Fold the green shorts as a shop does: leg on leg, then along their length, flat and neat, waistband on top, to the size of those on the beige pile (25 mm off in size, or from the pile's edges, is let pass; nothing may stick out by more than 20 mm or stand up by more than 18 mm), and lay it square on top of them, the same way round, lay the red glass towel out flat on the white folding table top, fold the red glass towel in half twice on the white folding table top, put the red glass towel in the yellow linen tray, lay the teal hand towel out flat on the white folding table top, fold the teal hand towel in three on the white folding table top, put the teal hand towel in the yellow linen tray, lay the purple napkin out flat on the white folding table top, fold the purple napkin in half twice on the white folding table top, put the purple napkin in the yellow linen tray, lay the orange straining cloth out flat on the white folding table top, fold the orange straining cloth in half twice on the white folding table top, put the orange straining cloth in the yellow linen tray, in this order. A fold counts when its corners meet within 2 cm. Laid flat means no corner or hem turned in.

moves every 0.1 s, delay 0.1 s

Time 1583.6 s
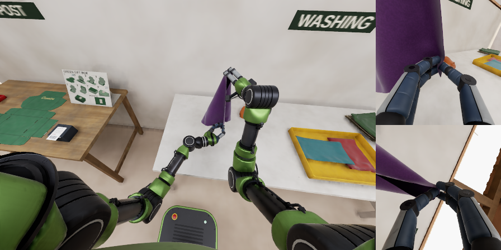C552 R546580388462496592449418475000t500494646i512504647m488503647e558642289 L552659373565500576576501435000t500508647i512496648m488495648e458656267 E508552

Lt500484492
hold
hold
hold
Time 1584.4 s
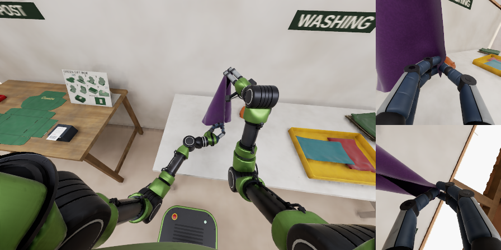C552 R546580388462496592449418475000t500493646i512504647m488503647e558642289 L552659373565500576576501435000t500507646i512497648m488496648e458656267 E508552

hold
L499499499
hold
hold
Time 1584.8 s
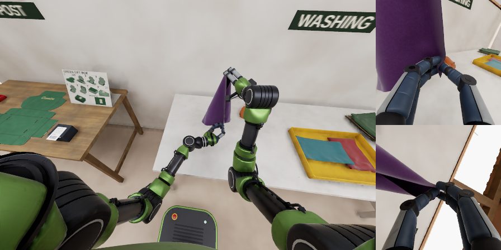C552 R546580388462496592449418476000t500493646i512504647m488503647e558642289 L552660373565500576576501435000t500507646i512497648m488496648e458656267 E508552

hold
hold
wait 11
R500500499 L496499500
R500501500500501500500 L492499502501499502500
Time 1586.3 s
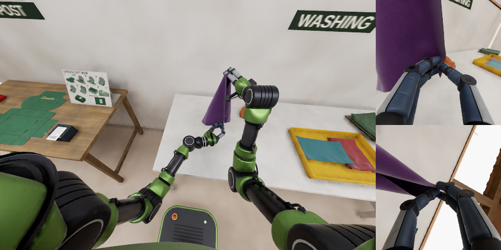C552 R546580388462496592449418475000t500493646i512504647m488503647e558642289 L552660373565500576576501435000t500507646i512497648m488496648e458656267 E508552

R501501501500502501500 L487498504503498504500
R501502501499502502500 L483497506504498506500
R502502501499502502500 L480496506505497506500
R503503501498503502500 L479496507505497506500
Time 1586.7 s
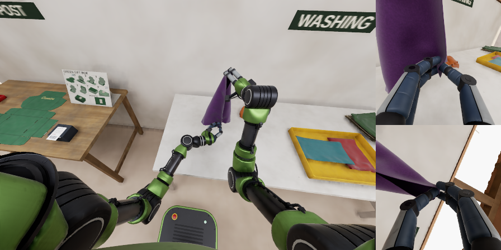C552 R547581389464496593450417477000t500494646i512504647m488503647e558642289 L547659375563501577577507437000t500507646i512497648m488496648e457656267 E508552

R503503501498503502500 L480495507505497506500
R503503502499503502500 L480495508505497506500
R503502502499503502500 L480495508505497507500
R503503502499503502500 L480495508505497507500
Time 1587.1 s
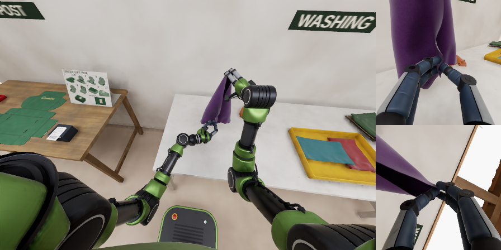C552 R548582390467497594451415480000t500494646i512504647m488503647e558642289 L540658378561500580578516440000t500507646i512497648m488496648e455657266 E508552

R503503502498503502500 L480493507505497507500
R503503502498503502500 L480493507504497506500
R503503502498503502500 L480493508504496506500
R503504501499503502500 L481494508505496507500
